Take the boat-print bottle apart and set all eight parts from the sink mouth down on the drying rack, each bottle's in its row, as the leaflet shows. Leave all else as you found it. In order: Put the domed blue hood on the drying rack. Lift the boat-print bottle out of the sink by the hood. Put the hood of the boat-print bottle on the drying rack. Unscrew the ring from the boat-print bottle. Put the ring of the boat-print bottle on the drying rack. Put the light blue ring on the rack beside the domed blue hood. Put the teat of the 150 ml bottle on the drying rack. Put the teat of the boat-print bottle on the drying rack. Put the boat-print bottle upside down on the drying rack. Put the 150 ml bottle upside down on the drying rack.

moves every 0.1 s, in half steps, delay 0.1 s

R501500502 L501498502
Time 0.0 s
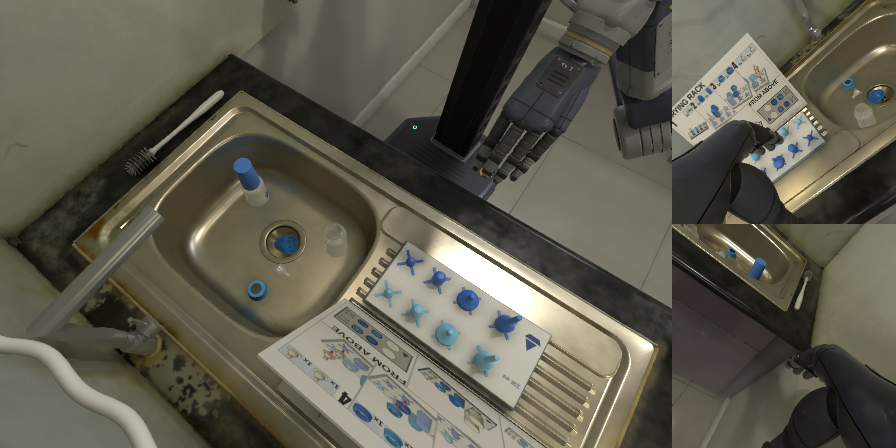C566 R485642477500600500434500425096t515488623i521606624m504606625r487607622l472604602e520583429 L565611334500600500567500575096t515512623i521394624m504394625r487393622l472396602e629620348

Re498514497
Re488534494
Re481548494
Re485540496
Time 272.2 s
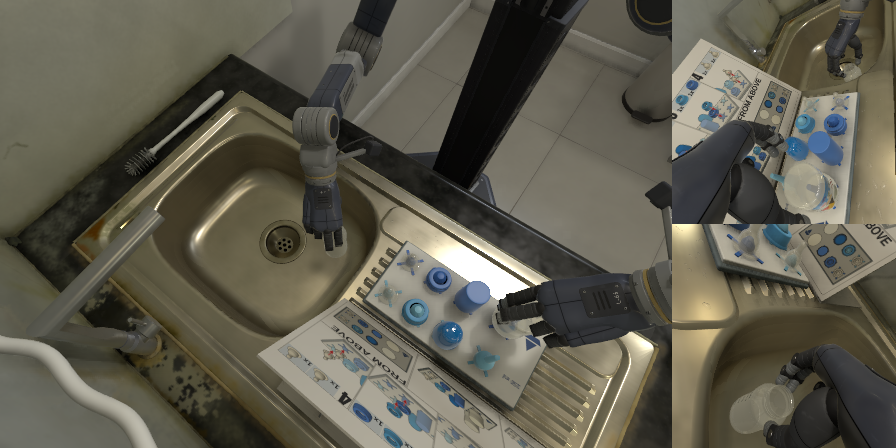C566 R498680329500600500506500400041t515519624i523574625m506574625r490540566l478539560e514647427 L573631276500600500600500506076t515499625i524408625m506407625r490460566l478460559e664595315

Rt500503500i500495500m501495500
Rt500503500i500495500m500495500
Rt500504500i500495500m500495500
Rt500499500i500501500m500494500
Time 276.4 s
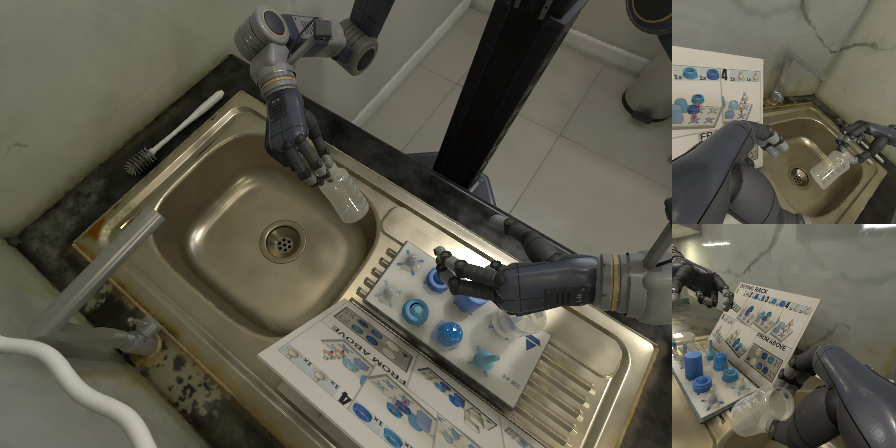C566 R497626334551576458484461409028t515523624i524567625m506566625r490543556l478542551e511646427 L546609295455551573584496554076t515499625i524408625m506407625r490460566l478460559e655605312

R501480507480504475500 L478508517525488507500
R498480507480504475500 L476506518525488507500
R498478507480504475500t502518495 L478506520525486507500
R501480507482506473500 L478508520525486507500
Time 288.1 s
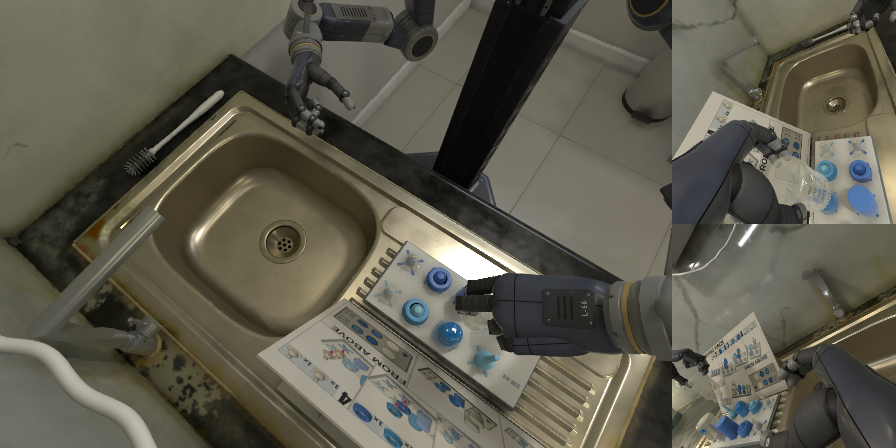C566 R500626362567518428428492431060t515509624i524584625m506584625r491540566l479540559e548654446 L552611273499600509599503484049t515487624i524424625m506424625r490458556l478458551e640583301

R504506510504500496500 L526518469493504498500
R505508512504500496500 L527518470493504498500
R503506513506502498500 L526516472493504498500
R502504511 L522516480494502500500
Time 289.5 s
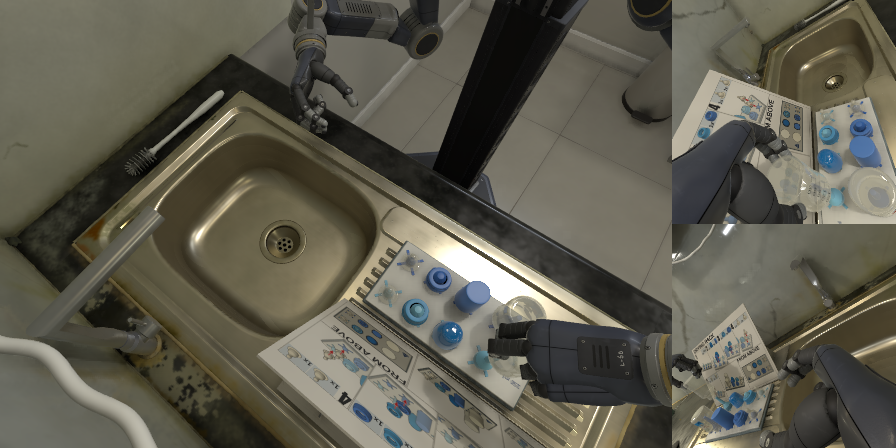C566 R502628365567521429427500432060t515509624i524584625m506584625r491540566l479540559e551653447 L562618261500600500598500479049t515487624i524424625m506424625r490458556l478458551e642586302

hold
L501508504
R500500503 L501518504
L501522504
L500522503e501508501
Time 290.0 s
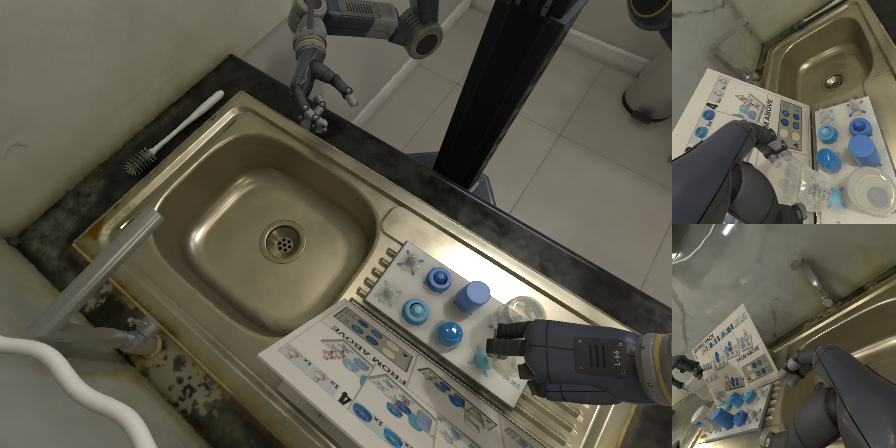C566 R501629365567521429427500432060t515509624i524584625m506584625r491540566l479540559e551653447 L562620261500600500598500479049t515487624i524424625m506424625r490458556l478458551e642588302

L500522503e501508501
L500522503e501508501
L500522506
L500520506
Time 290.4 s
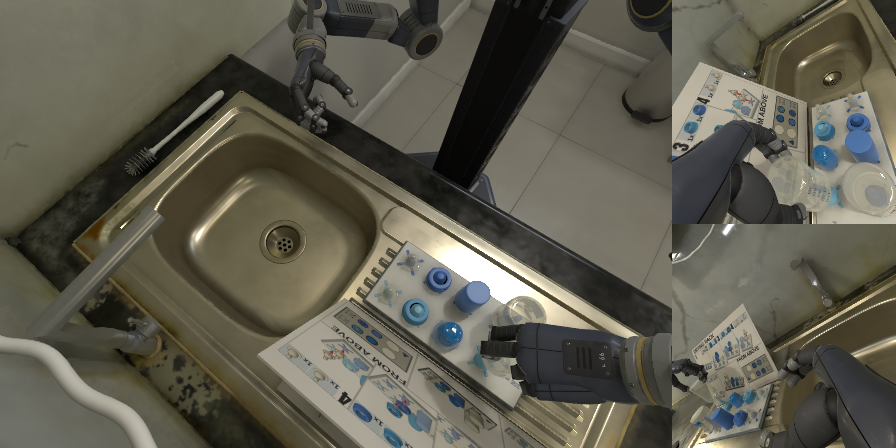C566 R501629365567521429427500432060t515509624i524584625m506584625r491540566l479540559e551654447 L562626261500600500598500479049t515487624i524424625m506424625r490458556l478458551e643590302

L500512503
hold
hold
hold
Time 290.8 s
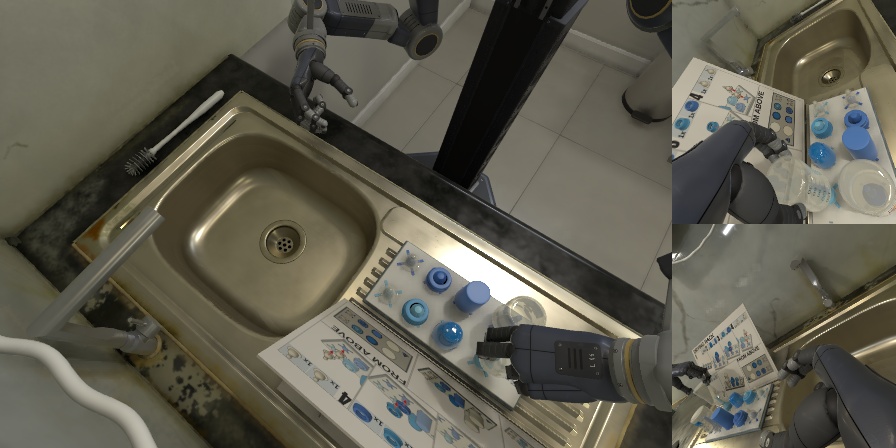C566 R501629365567521429427500432060t515509624i524584625m506584625r491540566l479540559e551654447 L562629261500600500598500479049t515487624i524424625m506424625r490458556l478458551e643591303

L500500503
L500504503
L500506503
L500508503
L500508503
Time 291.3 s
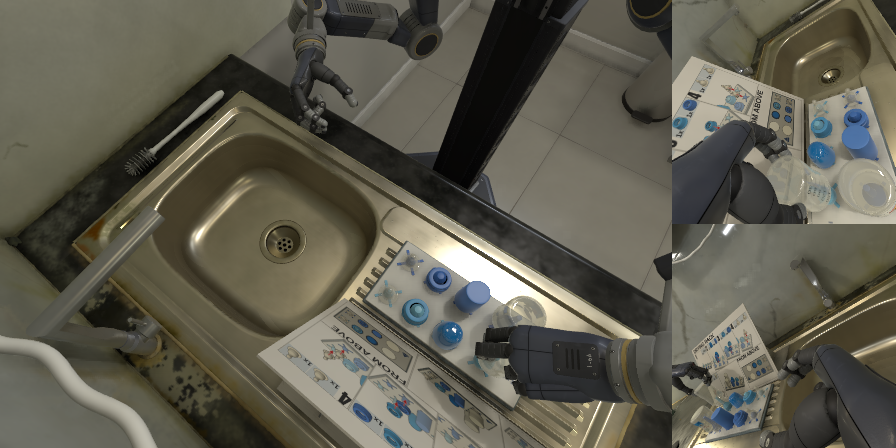C566 R501629365567521429427500432060t515509624i524584625m506584625r491540566l479540559e551654447 L561630261500600500598500479049t515487624i524424625m506424625r490458556l478458551e643592303

L500508503
L500508503
L500508503
L500508503
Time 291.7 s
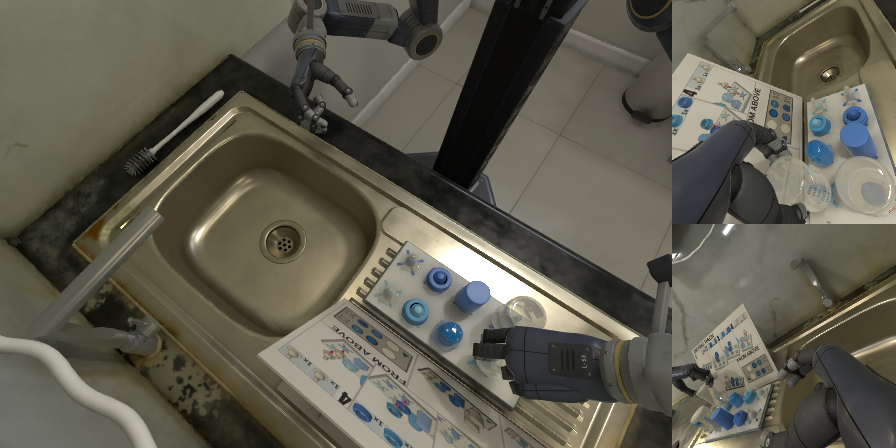C566 R501629365567521429427500432060t515509624i524584625m506584625r491540566l479540559e551654447 L561632261500600500598500479049t515487624i524424625m506424625r490458556l478458551e643593303

L501508504
L501508504
L500508503
L500508503
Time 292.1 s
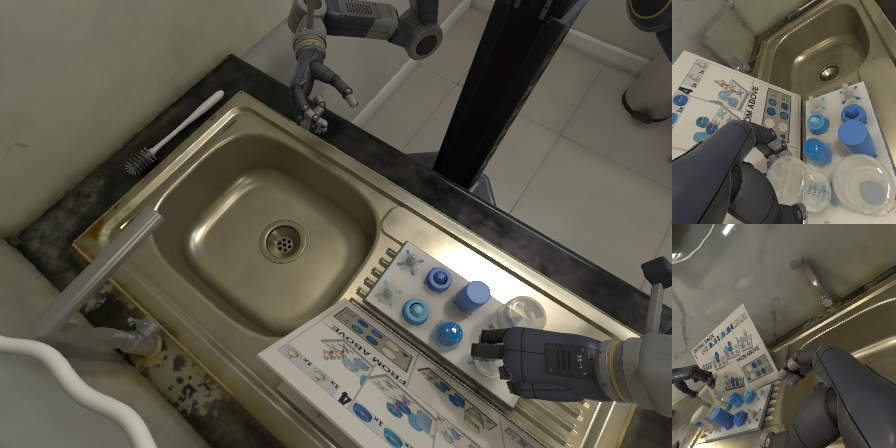C566 R501629365567521429427500432060t515509624i524584625m506584625r491540566l479540559e551654447 L562634261500600500598500479049t515487624i524424625m506424625r490458556l478458551e643594303

L500508503
L500508503t500482497r499499500
L500508503
L501508504
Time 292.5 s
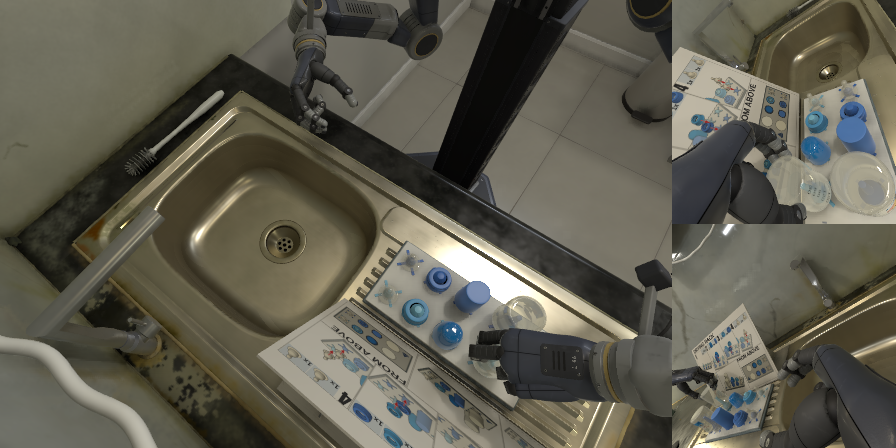C566 R501629365567521429427500432060t515509624i524584625m506584625r491540566l479540559e551654447 L561636261500600500598500479049t515487624i524424625m506424625r490458556l478458551e643596304

L501508504
L500506503
L500506503
L500498503
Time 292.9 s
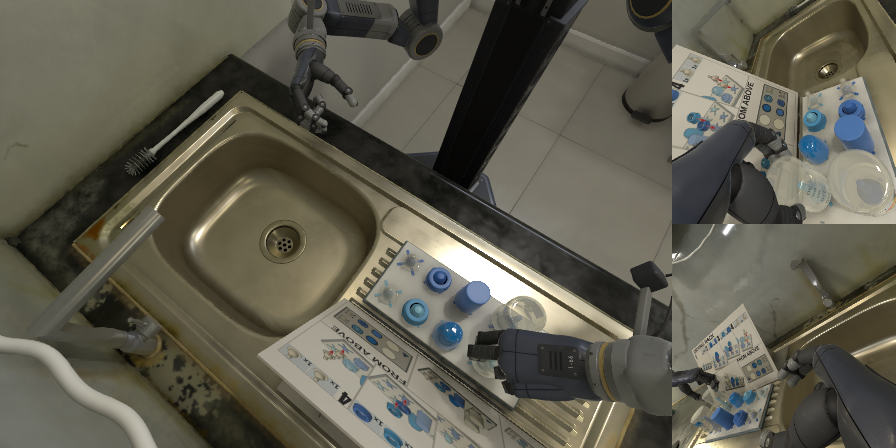C566 R501629365567521429427500432060t515509624i524584625m506584625r491540566l479540559e551654447 L562638261500600500598500479049t514487624i524424625m506424625r490457556l478458551e643597304

hold
hold
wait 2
Lt502481498i500509499
Lt502486499i500506499m500507499
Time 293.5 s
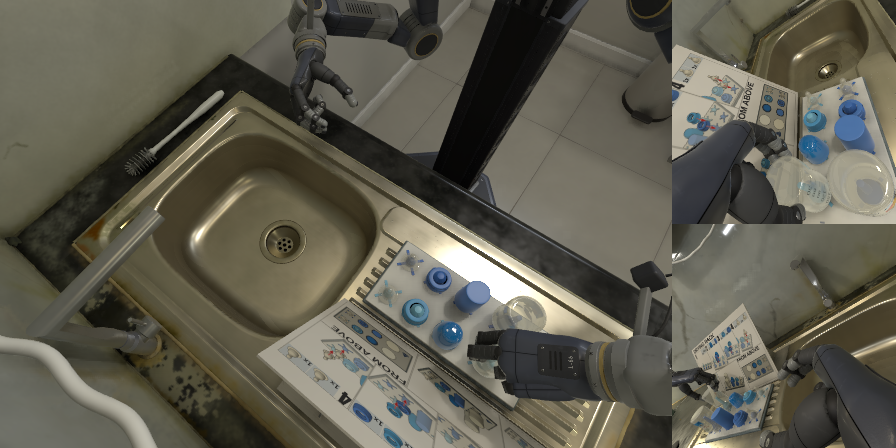C566 R501629365567521429427500432060t515509624i524584625m506584625r491540566l479540559e551654447 L561638261500600500598500479049t514487624i524424625m506424625r490457556l478458551e643597304

Lt500495500i500502500m500502500
Lt500501500i499499500m500499500
Lt500502500i499498500m500498500
Lt500503500i499497500m500497500
Lt500504500i500496500m500496500
Lt500510500i500487500m500487500r500502503l501502504
Lt501508500i500487500m500488500r500502506l500501503
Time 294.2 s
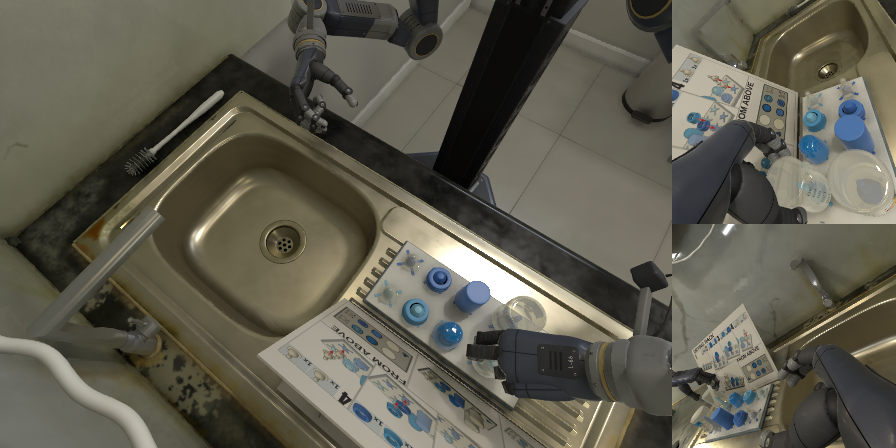C566 R501629365567521429427500432060t515509624i524584625m506584625r491540566l479540559e551654447 L561638261500600500598500479055t514491624i523421626m506421625r490457556l478458551e643597304

Lt501505500r500500505l501502505
Lt501501500m500497500r500500503l500500503
Lr500500502l500500503
Lr500500502l500500502
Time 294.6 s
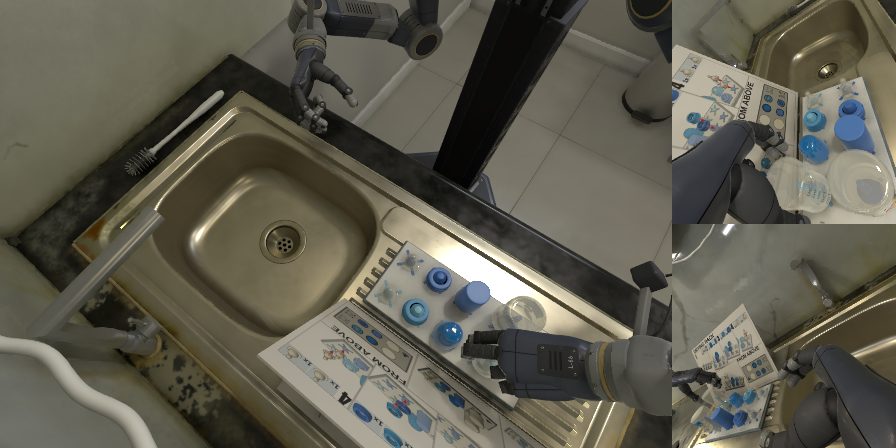C566 R501629365567521429427500432060t515509624i524584625m506584625r491540566l479540559e551654447 L561638261500600500598500479076t515499624i523408626m506408625r490459562l478460556e643597304

Lr500500502
Lr500500502l501500501
Ll501500501
L500496503
L500488503r500501501l500501501
L500478503
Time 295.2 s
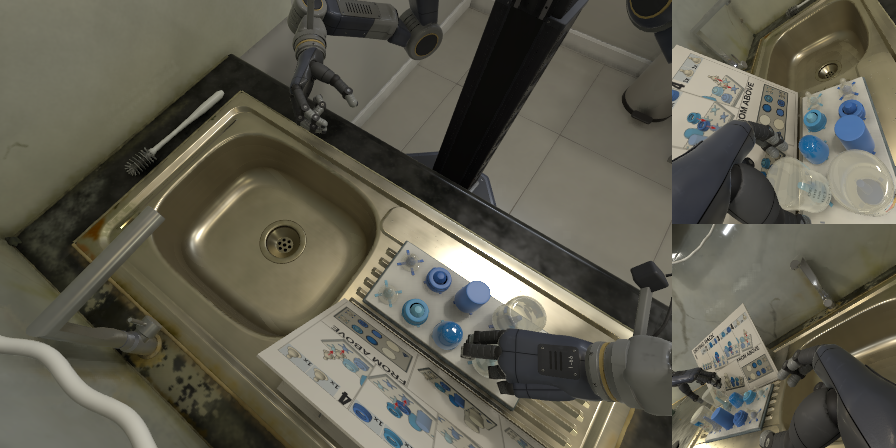C566 R501629365567521429427500432060t515509624i524584625m506584625r491540566l479540559e551654447 L561638261500600500598500479077t515499624i523408626m506408626r490459565l479460559e643597304

L500474503
L500474503
L500474503
L500474503
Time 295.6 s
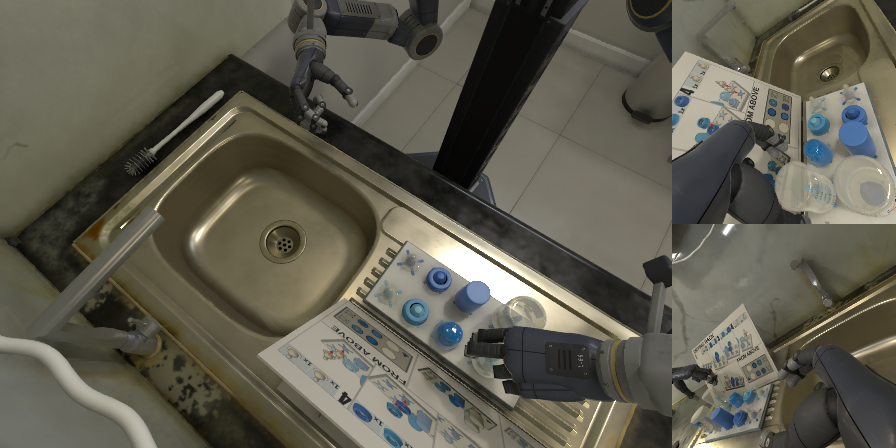C566 R501629365567521429427500432060t515509624i524584625m506584625r491540566l479540559e551654447 L561633261500600500598500479077t515499624i523408626m506408626r490460566l478461559e642595303

L501476504
L502474506
L510466515
L521458527e525478504
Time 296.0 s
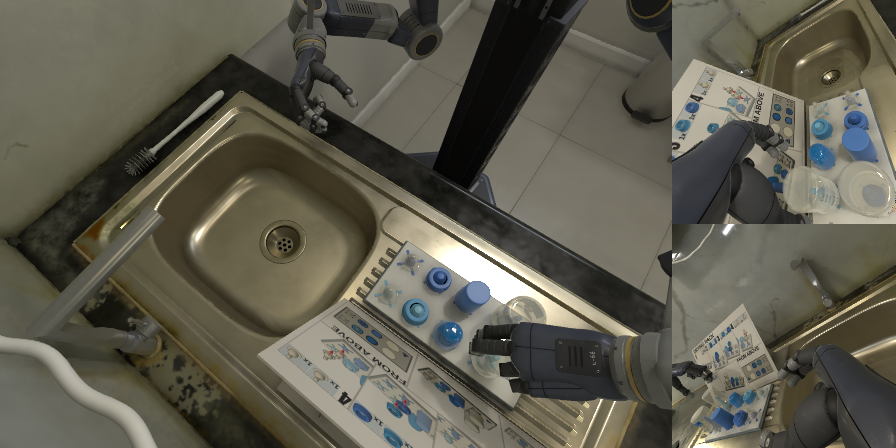C566 R501629365567521429427500432060t515509624i524584625m506584625r491540566l479540559e551654447 L562628262500600500598500479077t515499624i523408626m506408626r490460566l478461559e643592303

L525456534
L528456537
L533468546
L536480553
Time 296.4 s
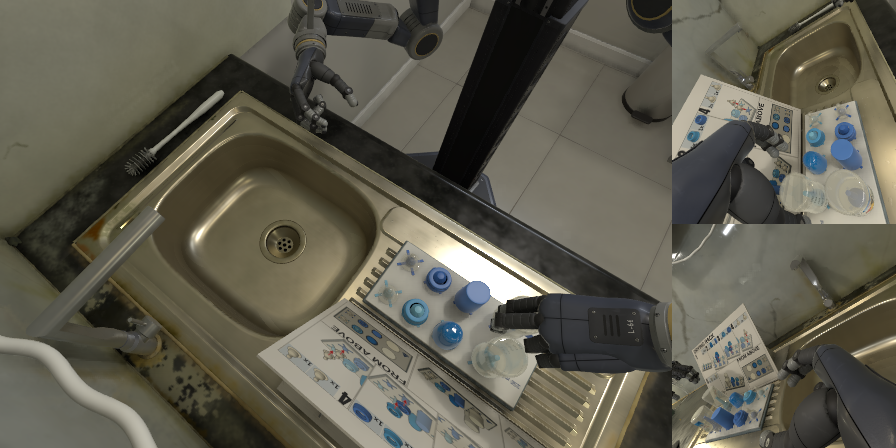C566 R502629365567521429427500432060t515509624i524584625m506584625r491540566l479540559e551654447 L567619268500600500598500479077t515499624i523408626m506408626r490460566l478461559e649589305

L540488558e547506525
L542488559e551502530
L540488558
L540488558
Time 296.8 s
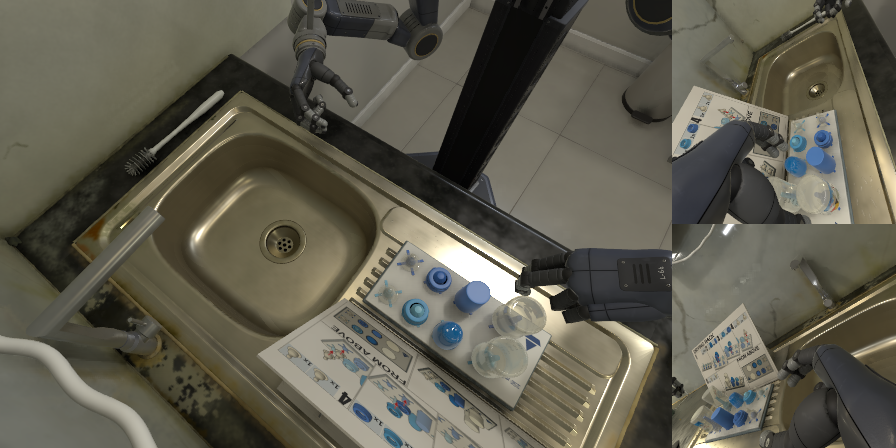C566 R501629365567521429427500432060t515509624i524584625m506584625r491540566l479540559e551654447 L576616281500600499598500480077t515499624i523408626m506408626r490460566l478461559e660590311

L540488558
L538488555e536502532
L522492534
hold
